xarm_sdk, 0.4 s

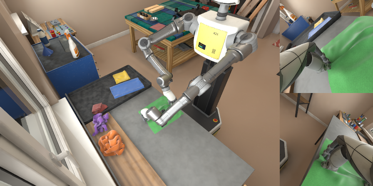R 478 22 17, 0 1 -100, 7 100 1, 12, tips 15 28 134, 25 57 136, 7 55 135, -11 57 132. L 720 9 17, 0 0 -100, 8 100 0, 0, tips 17 -42 135, 24 -55 136, 7 -55 135, -11 -52 132. Base. Camera 1138 607 1061, -37 -59 -72, -81 59 -7
right.set_servo_cartesian([477.9, 22.2, 16.7, 179.7, 0.1, 176.2])
right.set_gripper_position(96)
right.move_thumb(14.8, 27.8, 134.3)
right.move_index(25.1, 56.7, 136.0)
right.move_middle(6.6, 54.7, 135.3)
right.move_ring(-11.2, 56.5, 131.9)
left.set_servo_cartesian([720.1, 8.6, 16.8, 180.0, 0.2, 175.7])
left.set_gripper_position(0)
left.move_thumb(17.1, -42.0, 135.0)
left.move_index(23.6, -54.7, 135.8)
left.move_middle(6.9, -54.7, 135.4)
left.move_ring(-11.0, -51.7, 131.7)
base.move(0.0, 0.0, 0.0)

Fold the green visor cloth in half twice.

right.set_servo_cartesian([477.4, 21.0, 13.1, 179.8, 0.0, 176.1])
right.set_gripper_position(0)
right.move_thumb(16.4, 41.6, 131.7)
right.move_index(23.6, 49.3, 133.2)
right.move_middle(6.6, 50.8, 133.9)
right.move_ring(-11.2, 52.2, 131.3)
left.set_servo_cartesian([718.7, 9.0, 13.1, 180.0, 0.1, 175.6])
left.move_thumb(20.0, -64.9, 126.1)
left.move_index(21.4, -41.7, 130.9)
left.move_middle(6.2, -48.1, 132.0)
left.move_ring(-11.0, -52.0, 131.7)
base.move(-0.1, 0.0, 0.0)
